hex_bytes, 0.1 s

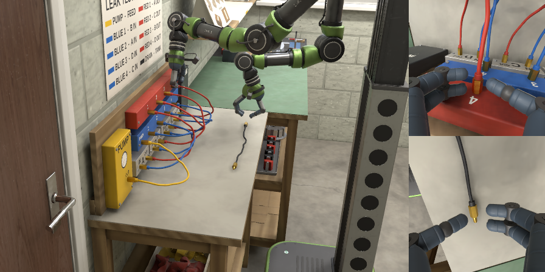R 190 705 1838, -20 98 2, -96 -20 22, 23, tips 0 -20 129, 12 20 131, -12 20 130. L -92 546 1750, 2 97 26, -19 26 -95, 23, tips 0 21 129, 12 -20 131, -12 -20 130. Base. Camera 1614, 1 40 92, 100 -2 0

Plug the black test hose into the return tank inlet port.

800800800800800800D088008008008008008008008008008758317BD7FC7FC7E1CFB800800800800800800800800800800800800
